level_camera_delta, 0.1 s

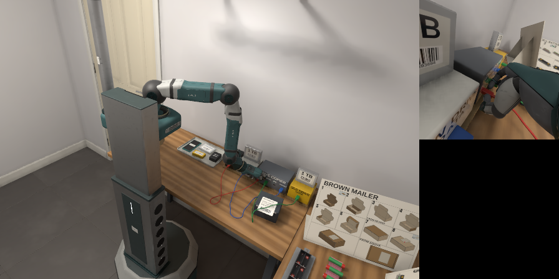R 335 960 1108, 38 88 29, 85 -20 -49, 8, tips 16 30 107, 18 62 108, 7 45 63. Base. Camera 1005, 3 54 84, 100 -6 0

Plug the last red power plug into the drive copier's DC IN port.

R492480491500502500499t500501500i500500500m500499503 B500500500
